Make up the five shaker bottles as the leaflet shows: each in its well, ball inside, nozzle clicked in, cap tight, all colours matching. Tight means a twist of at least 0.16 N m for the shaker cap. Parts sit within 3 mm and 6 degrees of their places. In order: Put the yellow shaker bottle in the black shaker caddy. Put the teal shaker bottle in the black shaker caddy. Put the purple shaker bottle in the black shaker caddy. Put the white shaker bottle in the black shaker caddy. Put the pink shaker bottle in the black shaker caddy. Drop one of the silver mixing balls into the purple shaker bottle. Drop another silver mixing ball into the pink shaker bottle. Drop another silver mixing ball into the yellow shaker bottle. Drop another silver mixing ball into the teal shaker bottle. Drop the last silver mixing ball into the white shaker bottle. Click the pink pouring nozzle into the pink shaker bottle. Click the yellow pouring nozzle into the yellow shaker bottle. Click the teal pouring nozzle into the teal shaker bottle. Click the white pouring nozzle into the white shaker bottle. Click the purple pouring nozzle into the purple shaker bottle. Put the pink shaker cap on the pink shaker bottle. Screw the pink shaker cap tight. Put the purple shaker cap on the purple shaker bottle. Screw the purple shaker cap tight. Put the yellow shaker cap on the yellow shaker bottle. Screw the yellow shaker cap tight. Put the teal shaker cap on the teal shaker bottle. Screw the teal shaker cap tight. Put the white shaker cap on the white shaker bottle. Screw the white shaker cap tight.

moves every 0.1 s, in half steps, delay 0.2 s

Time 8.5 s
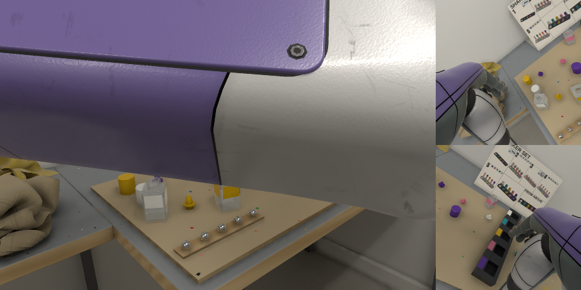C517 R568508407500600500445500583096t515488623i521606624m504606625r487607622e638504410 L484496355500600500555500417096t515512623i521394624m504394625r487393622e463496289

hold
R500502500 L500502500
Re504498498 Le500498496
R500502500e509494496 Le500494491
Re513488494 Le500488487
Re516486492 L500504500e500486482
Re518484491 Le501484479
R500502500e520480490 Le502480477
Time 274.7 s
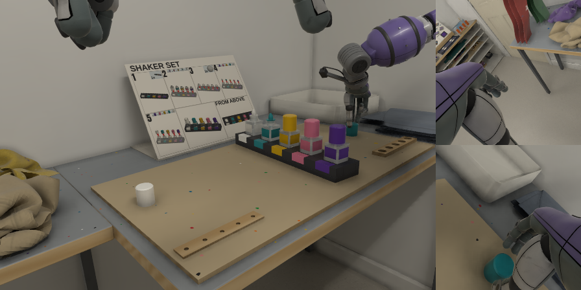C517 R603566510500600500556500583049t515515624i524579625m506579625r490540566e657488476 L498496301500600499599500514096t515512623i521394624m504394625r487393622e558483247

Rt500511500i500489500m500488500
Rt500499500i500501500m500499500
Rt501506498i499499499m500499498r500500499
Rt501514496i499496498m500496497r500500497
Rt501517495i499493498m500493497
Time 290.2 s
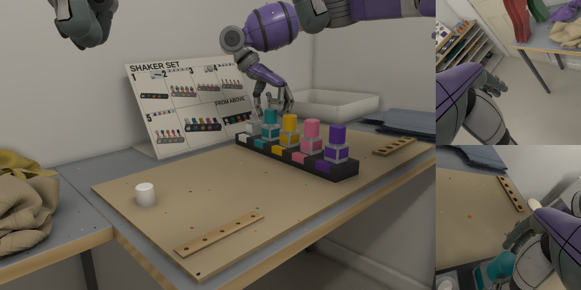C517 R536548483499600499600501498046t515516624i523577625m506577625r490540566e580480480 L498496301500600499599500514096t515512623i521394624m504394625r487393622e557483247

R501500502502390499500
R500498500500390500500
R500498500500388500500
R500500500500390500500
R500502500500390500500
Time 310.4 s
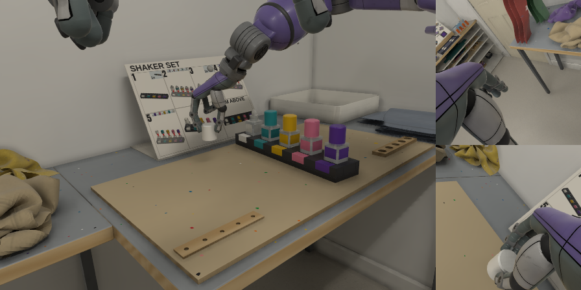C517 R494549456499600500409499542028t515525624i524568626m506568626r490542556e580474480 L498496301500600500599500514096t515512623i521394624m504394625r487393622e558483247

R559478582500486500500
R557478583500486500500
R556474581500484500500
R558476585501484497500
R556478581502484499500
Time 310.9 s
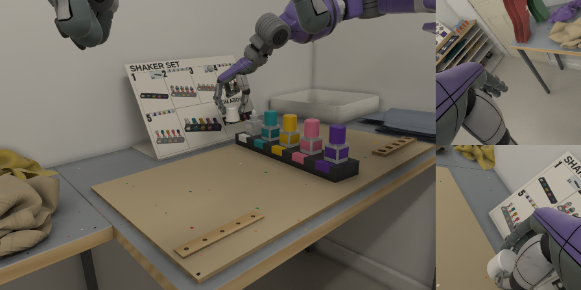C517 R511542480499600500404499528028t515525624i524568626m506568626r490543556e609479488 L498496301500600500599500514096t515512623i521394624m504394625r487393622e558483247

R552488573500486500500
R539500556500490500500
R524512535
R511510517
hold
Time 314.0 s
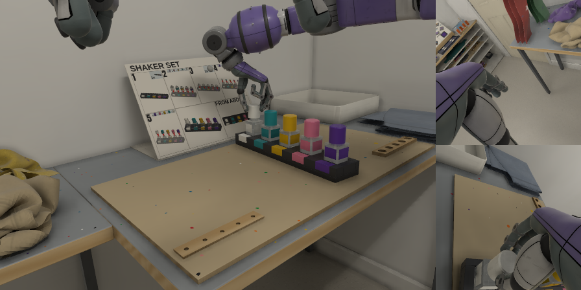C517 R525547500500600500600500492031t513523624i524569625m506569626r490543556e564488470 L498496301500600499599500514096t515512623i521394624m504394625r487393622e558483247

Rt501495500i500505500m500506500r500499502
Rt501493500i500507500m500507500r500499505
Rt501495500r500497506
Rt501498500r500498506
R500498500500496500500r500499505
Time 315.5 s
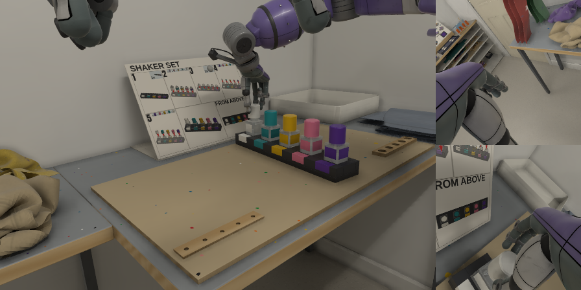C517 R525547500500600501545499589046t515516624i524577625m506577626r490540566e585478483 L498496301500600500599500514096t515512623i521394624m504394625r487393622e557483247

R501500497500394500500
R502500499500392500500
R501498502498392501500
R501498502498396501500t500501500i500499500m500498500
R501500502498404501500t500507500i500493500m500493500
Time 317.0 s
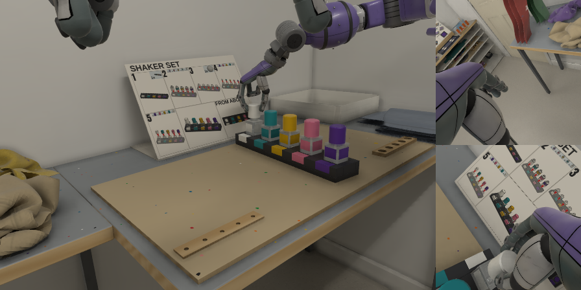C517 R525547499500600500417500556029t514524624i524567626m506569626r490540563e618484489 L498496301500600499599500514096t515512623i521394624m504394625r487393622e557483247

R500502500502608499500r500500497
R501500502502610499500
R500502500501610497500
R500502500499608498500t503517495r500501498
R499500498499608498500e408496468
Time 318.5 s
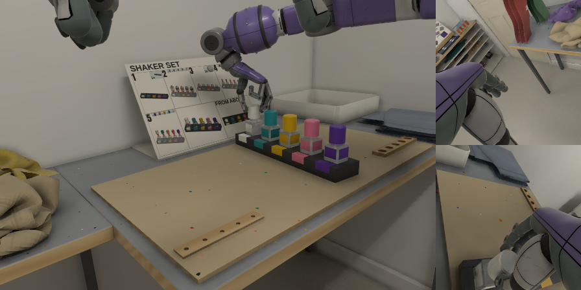C517 R525548499500600500599500489032t514523624i525569626m506571626r490541557e563487469 L498496301500600499599500514096t515512623i521394624m504394625r487393622e558482247

Rt500495500i499508499m500506499r500499505
Ri499506500r500499506
R501498502t501498500i500502500r500499506
Rr500500504
hold
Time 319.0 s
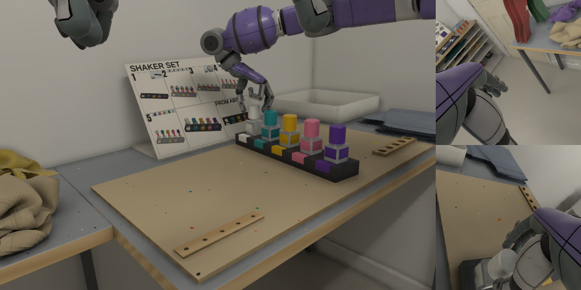C517 R525548499500600500599500489045t514517624i524577625m506577625r490540562e563487470 L498496301500600500599500514096t515512623i521394624m504394625r487393622e558482247

hold
R500500500500458500500
R500500500500414500500
R500500500500392500500e557462543
R500500500500394500500
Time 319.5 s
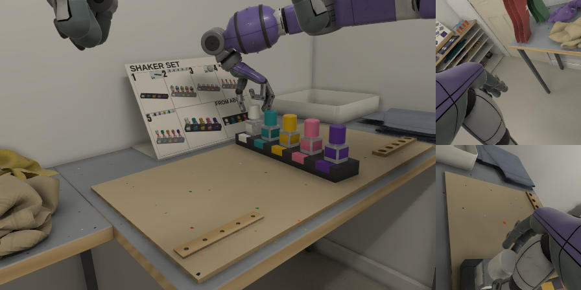C517 R525548500500600500598500519046t515516624i524578625m506577625r490540566e568484474 L498496301500600500599500514096t515512623i521394624m504394625r487393622e558482247

R501500497500392500500
R499500498500394500500
R500500500500394500500
R500500500500394500500
R500500500498394501500
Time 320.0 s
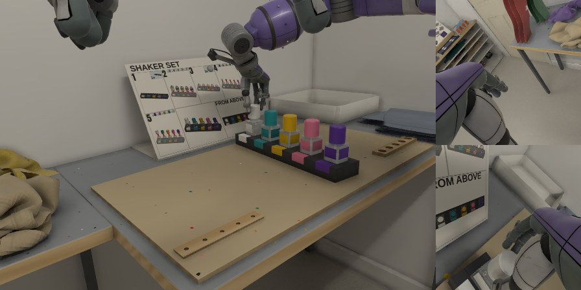C517 R525548500500600500541500591046t515516624i524578625m506577625r490540566e586478483 L498496301500600500599500514096t515512623i521394624m504394625r487393622e558483247

R499500498498392501500
R499500498498394501500
R500500500500392500500
R503500501498394501500
R503500501498396501500t500503500i500497500m500497500
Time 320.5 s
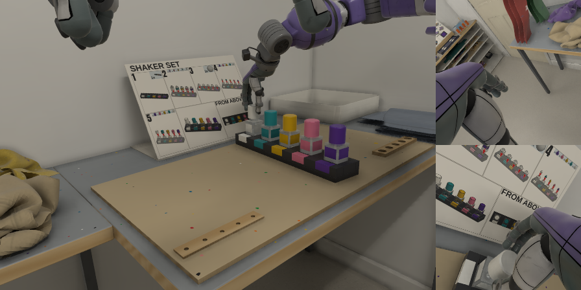C517 R525548499501600500449500586046t515516624i524578625m506577625r490540566e610482489 L498496301500600500599500514096t515512623i521394624m504394625r487393622e558483247

R501500502499406503500t500508500i500491500m500492500
R499500503499414503500t500512500i500488500m500488500
R499498503498432501500t500511500i500489500m500489500
R499498503498462501500t500503499i500498499m500499499
R499500503498500501500t500510497i499497498m500497497r500500498
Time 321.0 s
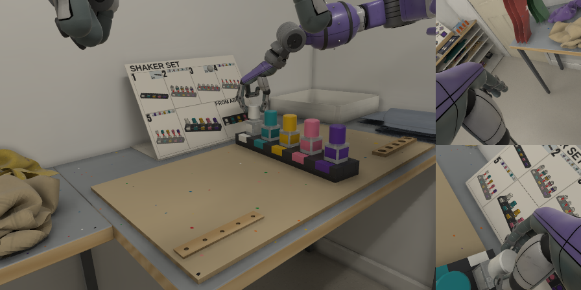C517 R525548499501600501404500527031t515523625i524569626m506569626r490540566e621484488 L498496301500600500599500514096t515512623i521394624m504394625r487393622e558483247

R500502500498540501500t501518495i499494498m500494497r500500497
R500500500500566500500i499493498
R500500500500584500500t502517495i499491498m499491497r500500497
R498502501500598500500t502517496m499490497r500500497
R498502501500606500500e429484502
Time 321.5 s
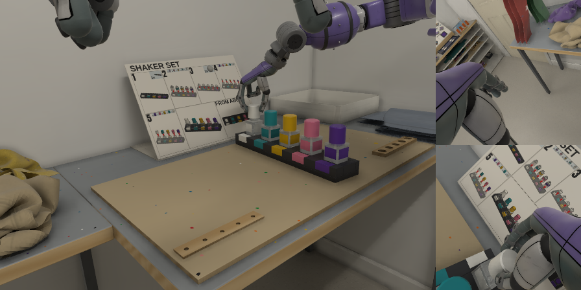C517 R525548499501600500416501555029t514526624i524568625m507570625r490540562e619484489 L498496301500600499599500514096t515512623i521394624m504394625r487393622e557483247

R498502501500610500500r500500497
R500500500502610499500
R500502500501610497500r500501497e393484482
R500502500501610497500
R500502500501610497500e397488469
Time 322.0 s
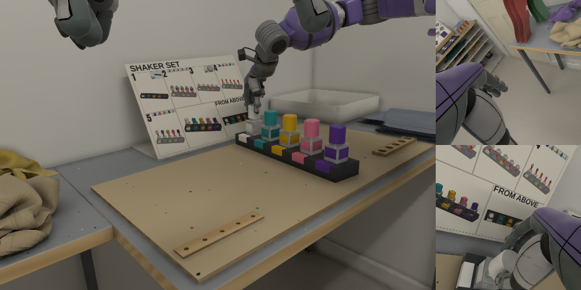C517 R525548499499600500496500600028t514525624i524568625m506569625r490540558e598480487 L498496301500600499599500514096t515512623i521394624m504394625r487393622e557483247

R500502500499608498500t503518495r500501499
R501500502499608498500
R503502501499608498500
R502502499501608497500t503517495r500501499
R502502499502608499500t502508498i499496499m500496499r500501500
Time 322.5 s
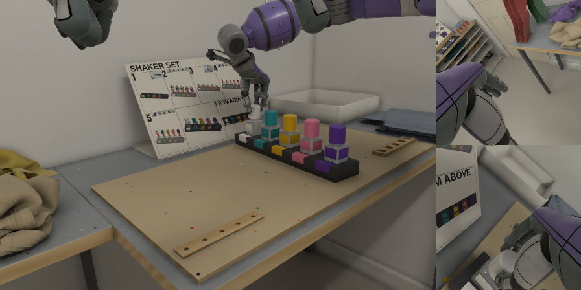C517 R525548500500600500574501567028t514525624i524567625m506569625r490542556e580480481 L498496301500600499599500514096t515512623i521394624m504394625r487393622e557483247

R500500500500604500500t499500500i500501500m500500501r500499500
R502500499500580500500t500499500m500501500r500499501
R502500499500538500500t500499500i500502500m500502500
Rt501498500i500502500m500502499
Rt501497500i500503500m500503500
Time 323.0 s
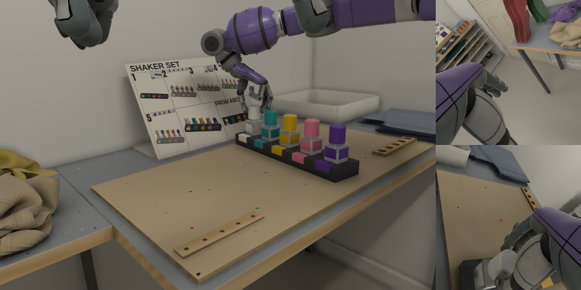C517 R525548499500600500599500488032t514523624i524569625m506571625r490542557e564487470 L498496301500600499599500514096t515512623i521394624m504394625r487393622e557483247

Rt501494500i500507500m500506500r500499504
R498500501500500500500r500499505
Rr500499506
Rr500499505
R500500500500476500500r500500504
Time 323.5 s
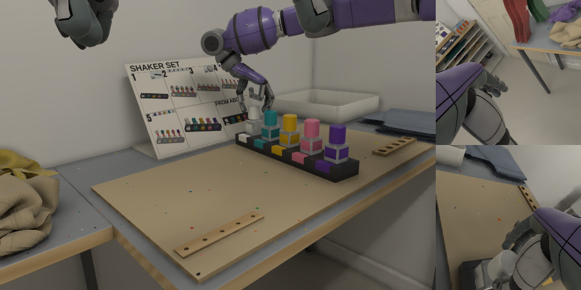C517 R525548500500600500599500488044t515517624i524576625m506577625r490541561e564487470 L498496301500600500599500514096t515512623i521394624m504394625r487393622e557483247

R501500502500436500500
R501500502500406500500e554466538
R499500503500394500500
R498500501500390500500
R497500499500394500500
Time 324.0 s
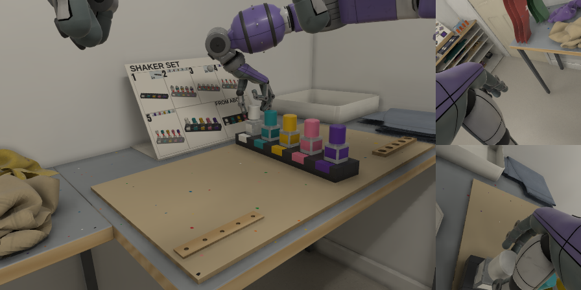C517 R525548500500600500589500545046t515516624i524577625m506577625r490541566e573482477 L498495301500600500599500514096t515512623i521394624m504394625r487393622e557483247

R497498499500394500500
R499500498500394500500
R499500498498392501500
R501500497498394501500
R502500499498392501500
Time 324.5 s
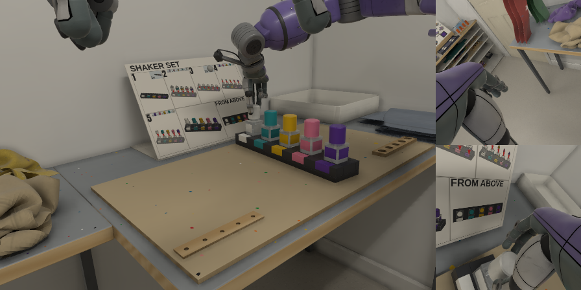C517 R524548500500600500514500599046t515516624i524577625m506577625r490541566e593479485 L498496301500600500599500514096t515512623i521394624m504394625r487393622e558483247

R500500500498392501500
R500500500498392501500
R500500500498392501500
R501502502499400503500t500505500i500495500m500495500
R502500504499410503500t500511500i500489500m500489500
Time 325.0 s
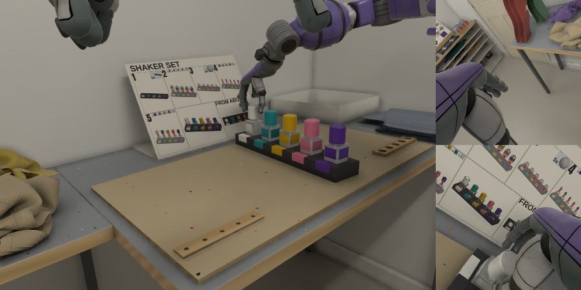C517 R524548499501600500426501568046t515516624i524577625m506577625r490541566e616483489 L498496301500600500599500514096t515512623i521394624m504394625r487393622e558483247

R501498502498420501500t500512500i500488500m500488500
R499498503498444501500t500504500i500496500m500496500
Rt500504499i499501500m500500499
R498500501498518501500t500512497i499498499m500497498r500500497
R500502500500552500500t500517495i499494498m500494497
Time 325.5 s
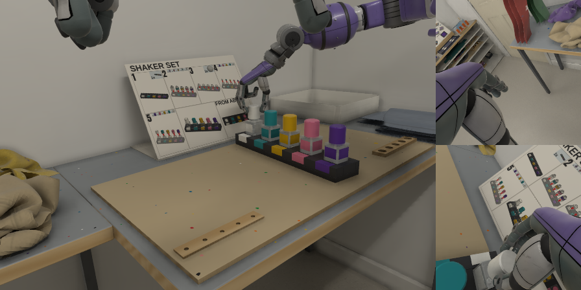C517 R525548499500600500401500516031t516523625i524569626m506569626r490541566e621484488 L498496301500600500599500514096t515512623i521394624m504394625r487393622e558483247

R499502498500572500500t500515496i499493498m500493497r500500497
R497500499500586500500t502516496i499490498m500489497r500500497e470490504
R498500501500598500500
R499500503500606500500r500500497e427480501
R501500502502608499500t502517496r500501497
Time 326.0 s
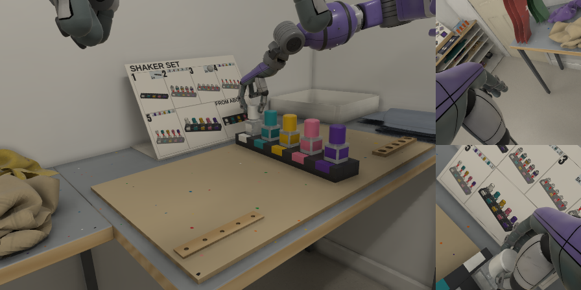C517 R524548499500600499431501572028t514525624i524568625m507569625r490541561e615483489 L498495301500600499599500514096t515512623i521394624m504394625r487393622e558482247

R498498501502608499500
R497502499502608499500e396482480
R499502498501608497500i498492498m499491497r500501498
R500500500499608498500
R500502500499608498500
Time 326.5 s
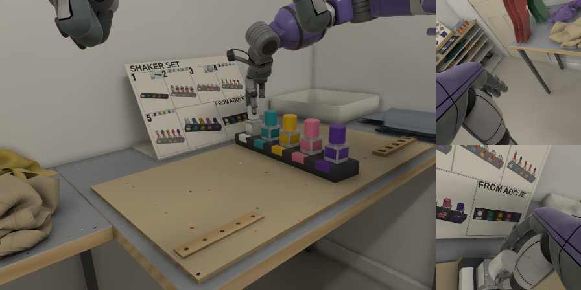C517 R524548500499600500519500598028t514525624i524567625m506569625r490542557e592479485 L498496301500600499599500514096t515512623i521394624m504394625r487393622e557483247

R500502500499610498500
R499502498499610498500
R499502498499608498500t503515496i499493498m500493497r500501499e427518456
R499502498499610498500t501506499i500497499m500497499r500501500
R499502498500604500500t500499500i500501500m500501500r500499500
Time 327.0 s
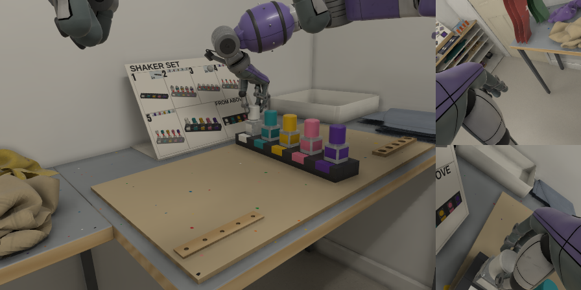C517 R524549500500600500592500540028t514525624i524568625m506569625r490543556e571483476 L498496301500600499599500514096t515512623i521394624m504394625r487393622e557483247

R499502498498574501500t500499500r500499501
R499502498t500498500i499502500m500501500
R500502500500506500500t500498500i500502500m500502500
Rt500496500i500505500m500504500
Rt501494500i500507500m500507500r500499504
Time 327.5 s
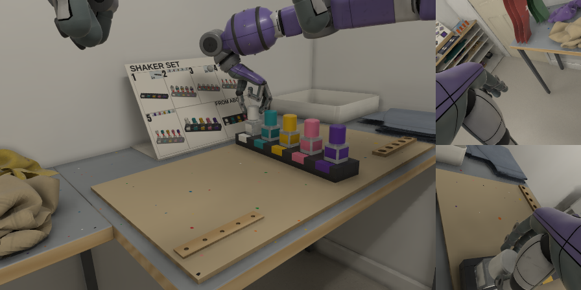C517 R524549499500600500599500488034t514522624i524570625m506571625r490542557e562487469 L498496301500600499599500514096t515512623i521394624m504394625r487393622e557483247

Rm500505500r500498506
Rr500498506
R500500500500496500500r500499505
R500498500500464500500
R500498500500424500500r500500502
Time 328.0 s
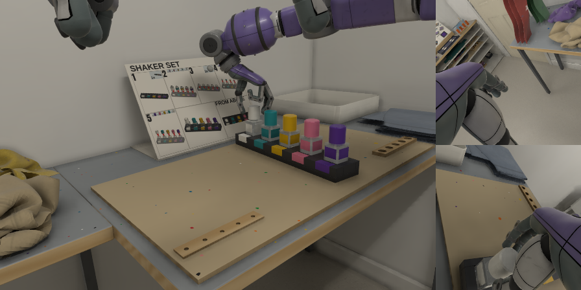C517 R524549499500600500599500489046t515516624i524577625m506577625r490540563e562487469 L498496301500600500599500514096t515512623i521394624m504394625r487393622e557483247

R502498499500400500500m501500500
R502498499500394500500r500500501
R502498499498394501500
R502500499498394501500
R502500499500394500500
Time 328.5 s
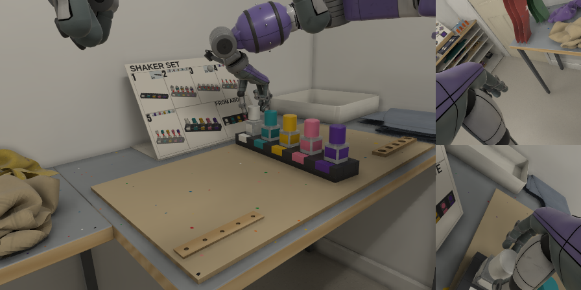C517 R524549500500600500575500566046t515516624i524577625m507577625r490540566e577481479 L498496301500600500599500514096t515512623i521394624m504394625r487393622e557483247

R501500497500394500500e580490531
R502500499500392500500
R500500500498394501500
R501500502498394501500
R501500502498392501500
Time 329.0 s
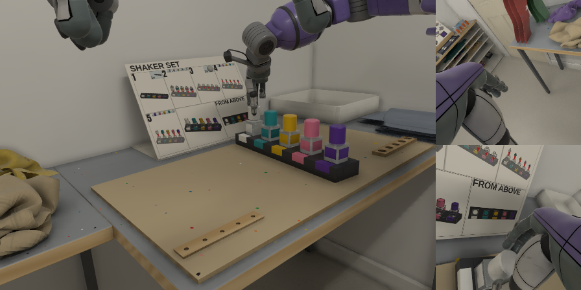C517 R525549499500600500489500599046t515516624i524577625m507577625r490540566e599479487 L498496301500600500599500514096t515512623i521394624m504394625r487393622e557483247

R503500501498394501500
R503498501498396501500t500501500i500499500m500499500
R503498501498404501500t500507500i500493500m500493500
R502500504498412501500t500512500i500488500m500488500
R499498503499426503500t500512500i500488500m500488500
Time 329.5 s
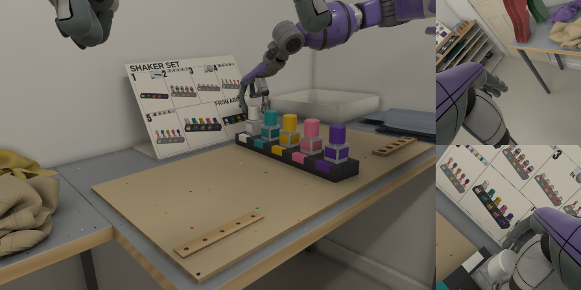C517 R525548499501600500413501550043t515518624i524575625m507575625r490540566e620484489 L498496301500600500599500514096t515512623i521394624m504394625r487393622e557483247

R497498504499452503500t500501500i500499500m500499500
R499500503498486501500t501507498i499498499m499498498r500500499
R500500500497528499500t501515496i499495498m499495497r500500497
R499502498500560500500t501518495i499492498m499492497
R499500498500578500500t501516496r500500497
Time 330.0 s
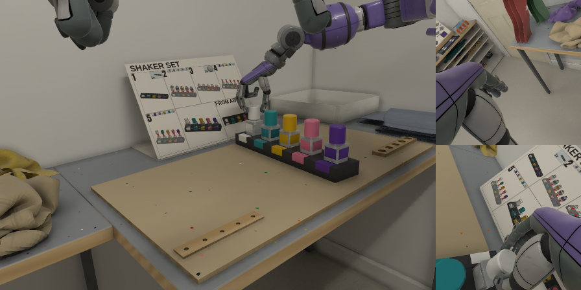C517 R525548500501600500403501523030t515525624i524569625m506569625r490540565e621484488 L498496301500600499599500514096t515512623i521394624m504394625r487393622e557483247

R497500499500590500500t502517496i499490498m500490497r500500497e464488504
R497500499500600500500
R498498501502604499500r500500497e420474500
R500500500502608499500
R501500502502608499500r500501497
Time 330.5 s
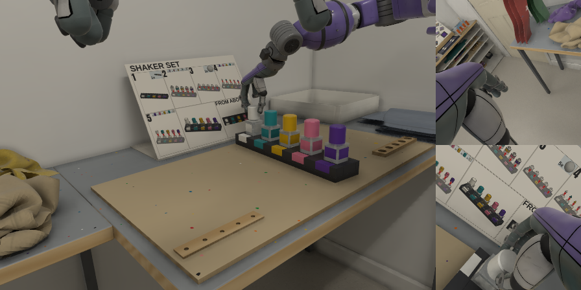C517 R525548499500600499450501586028t513525624i524568625m506568625r490540560e611481489 L498496301500600499599500514096t515512623i521394624m504394625r487393622e558483247

R501502502501608497500
R500500500501610497500
R499500498501610497500t504518495r500501499
R499500498501610497500e408504463
R500500500499610498500
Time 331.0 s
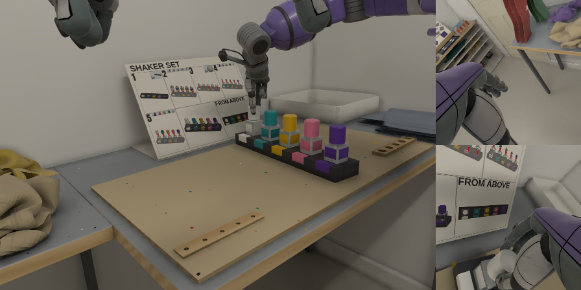C517 R525548500499600500533500595028t513525624i525568625m506568625r490541557e591479485 L498496301500600499599500514096t515512623i521394624m504394625r487393622e557483247

R500500500499610498500i498491497r500501499
R500502500499608498500t502513497i498494498m500494498
R500502500500606500500t501504500i500498500m500498500
R500502500500600500500t500499500i501500500m500501500r500499501
R500502500500562500500t500499500i500501500m500501500
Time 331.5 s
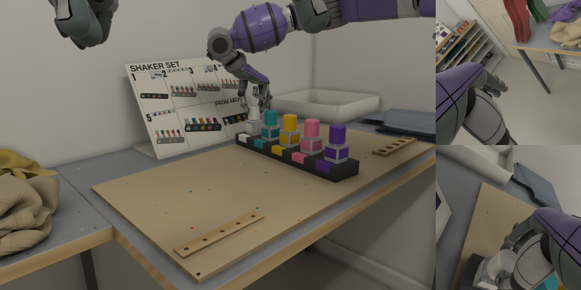C517 R525549500500600500599500517029t514524624i524568625m506568625r490543556e568484473 L498496301500600499599500514096t515512623i521394624m504394625r487393622e557483247

Rt501499500i500502500m500502500
Rt501498500i500503500m500502500
Rt501494500i500508500m500506500r500500502
Rt501494500i499507500m500507500r500499505
Rm500505500r500499506
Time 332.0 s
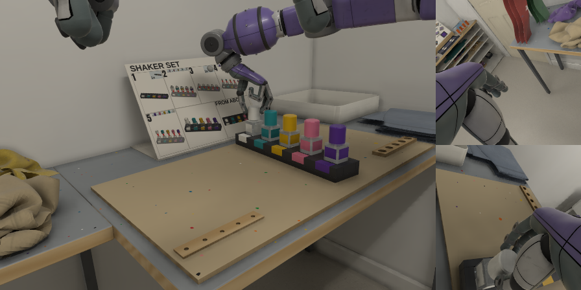C517 R525549499500600500599500490037t514521624i525573626m506572625r490541557e564487470 L498496301500600499599500514096t515512623i521394624m504394625r487393622e557483247

Rr500499506
R500500500500492500500
R500498500500454500500
R501498502500416500500r500500501
R500498500500394500500r500500501e559464542
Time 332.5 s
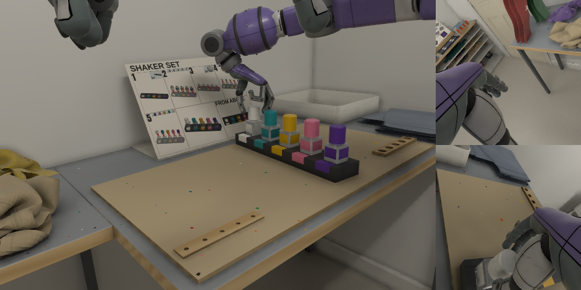C517 R525549500500600500600500502046t515517624i524577626m506577626r490540565e566486471 L498496301500600500599500514096t515512623i521394624m504394625r487393622e557483247

R502500499500394500500
R501500497500394500500
R501500497500392500500
R501500497500394500500
R502500499500394500500
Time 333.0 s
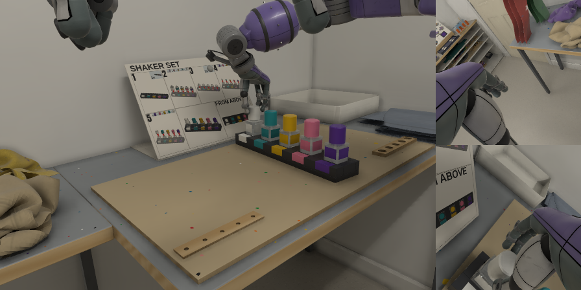C517 R525549500500600500556500583046t515517624i524577626m506577626r490540566e582479482 L498496301500600500599500514096t515512623i521394624m504394625r487393622e557483247

R502500499500394500500e592500528
R500500500500392500500
R500500500498392501500
R501500502498394501500
R501500502498394501500
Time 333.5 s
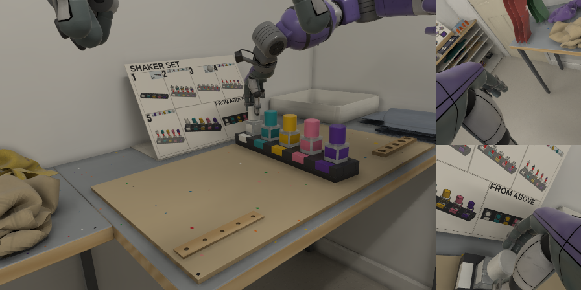C517 R525549499500600501473500596046t515517624i524577626m506577626r490540566e601479487 L498496301500600500599500514096t515512623i521394624m504394625r487393622e557483247

R500500500498394501500t500503500i500496500m500496500
R501500502498404501500t500509500i500491500m500491500
R500498504498416501500t500512500i500488500m500488500
R500498504499434503500t500511500i500494500m500494500
R499498503499466503500t500500499i500499500m500499500
